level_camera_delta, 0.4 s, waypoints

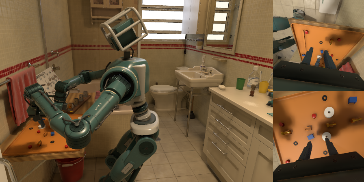R -471 510 1024, -25 97 -5, -19 0 98, 45. L -431 444 838, -1 93 36, -100 0 -4, 36. Base. Camera 590, 0 30 95, 100 -2 0

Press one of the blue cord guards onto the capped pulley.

R494526462497477510500 L500500500 B500500500
